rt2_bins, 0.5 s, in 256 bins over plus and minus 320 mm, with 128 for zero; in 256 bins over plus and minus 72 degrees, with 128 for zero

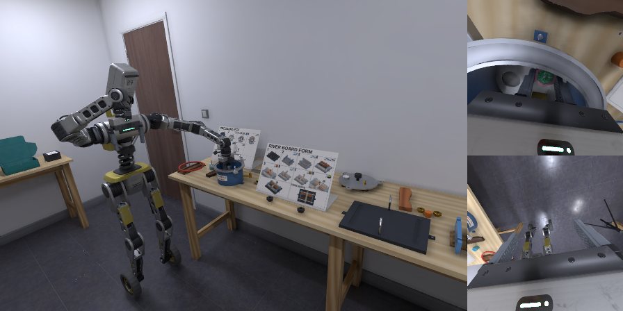R 499 -199 437, 0 0 -100, 0 -100 0, 110. L 458 451 47, -1 0 -100, 3 100 0, 37. Base. Camera 1510 -685 699, -62 71 -33, 77 63 -9

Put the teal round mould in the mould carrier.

0 128 128 128 128 128 128 0 128 128 135 128 128 128 135 128 128 128
